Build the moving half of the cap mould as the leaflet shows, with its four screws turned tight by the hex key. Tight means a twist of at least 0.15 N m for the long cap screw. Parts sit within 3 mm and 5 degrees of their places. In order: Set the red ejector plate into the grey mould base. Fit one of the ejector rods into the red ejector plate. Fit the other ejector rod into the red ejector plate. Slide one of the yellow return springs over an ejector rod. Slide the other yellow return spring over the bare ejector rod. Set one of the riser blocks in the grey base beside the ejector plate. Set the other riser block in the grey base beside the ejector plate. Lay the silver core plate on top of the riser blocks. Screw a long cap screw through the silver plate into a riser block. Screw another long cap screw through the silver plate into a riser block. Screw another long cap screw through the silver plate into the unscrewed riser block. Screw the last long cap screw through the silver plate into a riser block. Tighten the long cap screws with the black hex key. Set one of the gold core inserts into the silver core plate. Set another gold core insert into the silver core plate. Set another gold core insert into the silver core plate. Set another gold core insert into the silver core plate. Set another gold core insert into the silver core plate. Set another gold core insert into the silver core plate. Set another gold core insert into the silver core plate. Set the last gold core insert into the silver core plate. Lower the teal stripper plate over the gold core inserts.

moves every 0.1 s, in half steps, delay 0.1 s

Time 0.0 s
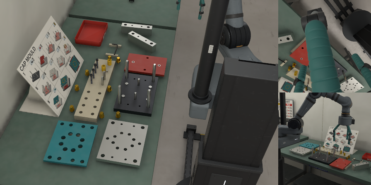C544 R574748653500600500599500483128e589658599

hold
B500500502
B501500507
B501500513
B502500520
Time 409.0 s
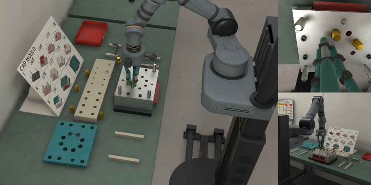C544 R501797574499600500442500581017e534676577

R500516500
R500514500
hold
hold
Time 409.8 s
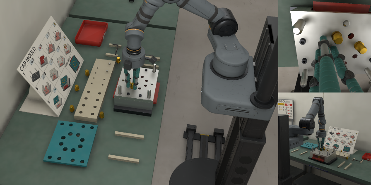C544 R501800574499600500442500581028e533678577

R500498500
R500486500
R499468499
R491442492500504500500
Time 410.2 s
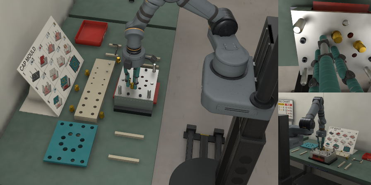C544 R501797574499600500442500581028e535675577

R480424481500512500500
R455436460501526499500
R435462441501538499509
R421492429501546499500
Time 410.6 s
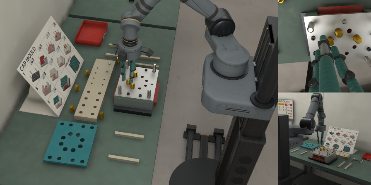C544 R492784566499600500457500590028e534670572

R419514426501548499500e438546452
R420526427500546500500
R427534431499544501500
R437546441500538503500
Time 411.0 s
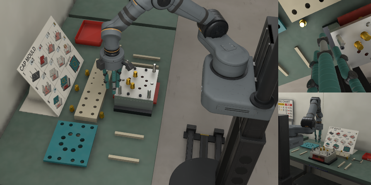C544 R475789551501600500490500600037e520680562

R449560455500530503500
R467568471500520503500
R481570485500512503500
R490558493
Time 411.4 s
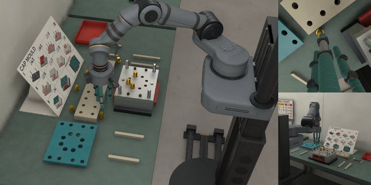C544 R467802544501600501507499600037e510692556

R497540497
R500520500
R501506501499500501500
hold
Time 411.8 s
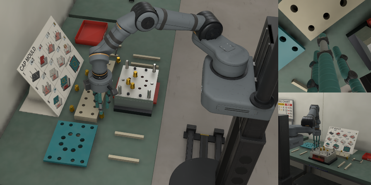C544 R467808544500600500508500600037e509696555

hold
R497508500
R494518500
R494530500
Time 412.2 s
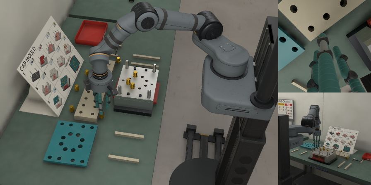C544 R466809544500600500508500600037e508697556

R497538500
R499534501
R500524500
R500510500
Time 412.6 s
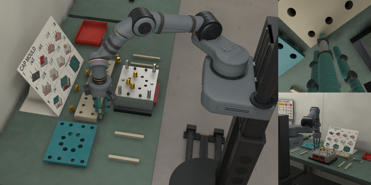C544 R466816544500600500508500600036e506702555

hold
hold
R500504500500500500464
hold
hold
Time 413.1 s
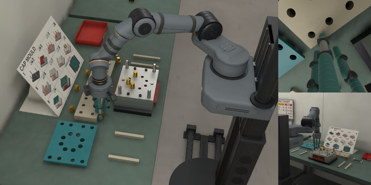C544 R465816544499600500508500600034e507702555

hold
hold
hold
hold
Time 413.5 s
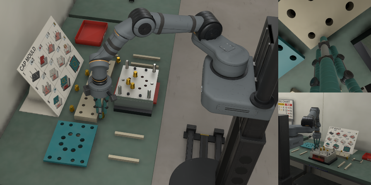C544 R466817544499600500508500600019e507702555

hold
R500498500
R500486500
R500470500
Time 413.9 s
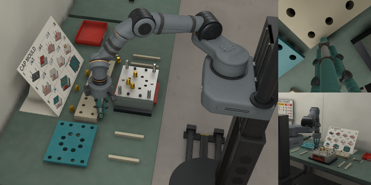C544 R466816544500600500508500600018e507702555

R500444500
R500422500
R503410503e524442509
R509412505499504499500e526446513
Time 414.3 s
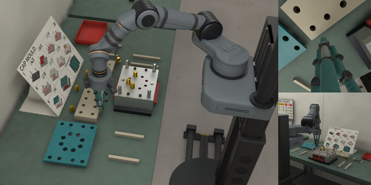C544 R466801544499600500508500600017e511691556

R523414516499510499500e536440520
R539420529501516499500e546440524
R558434541501524499500
R574450550500530497500
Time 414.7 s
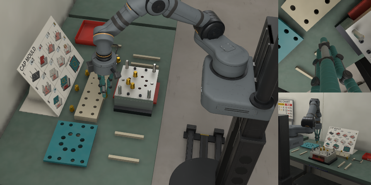C544 R474784549499600500519500598018e522678562

R585466558500534497500
R588474561500536497500
R590480560500536497500
R590484560500536497500
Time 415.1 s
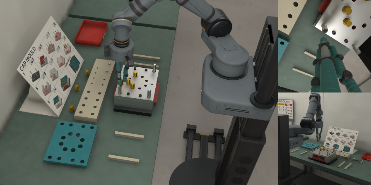C544 R493778562499600500544501590018e538667571

R582502556500534497500
R571526547500528497500
R548550534501520499500
R526562519500512500500
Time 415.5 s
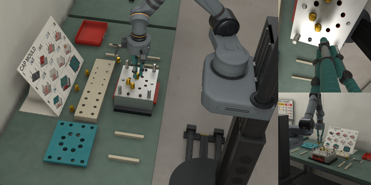C544 R508782572499600500562500579018e547665576

R512554508
R504538501
R501518501500500500500
hold
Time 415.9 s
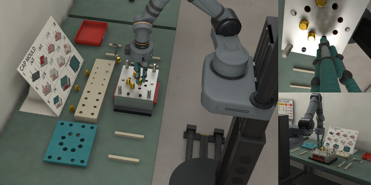C544 R509791573500600500563500578018e543670576

hold
R500500500
hold
R500508497501500499500
R500514497503500500500
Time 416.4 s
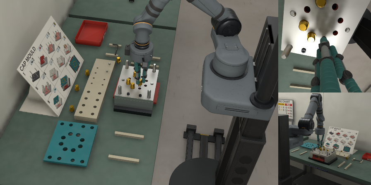C544 R509791573500600500563500577018e543670576

R499518499503500500500
R500516500
R500516500e499516499
R500516500
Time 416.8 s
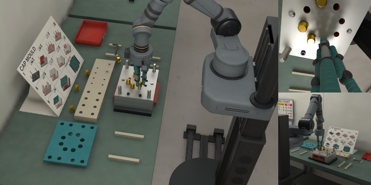C544 R509795573500600501563499577018e541673575

R500516500
R500514500
hold
hold
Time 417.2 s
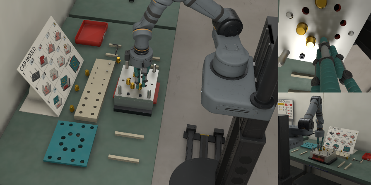C544 R509798573500600501563499577018e540675575

R500502500500500500510
hold
hold
hold
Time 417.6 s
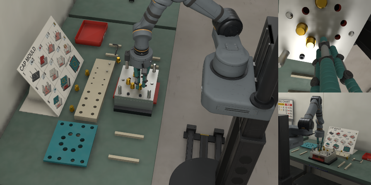C544 R509798573500600501563499577027e540675575

R500498500
R500486500
R499472501
R496450510500496500500
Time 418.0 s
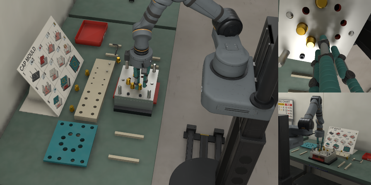C544 R509796573500600501563499577028e541673575

R491432524500492500500
R479438552500484500500
R470458576500476500505
R463486592499472499500
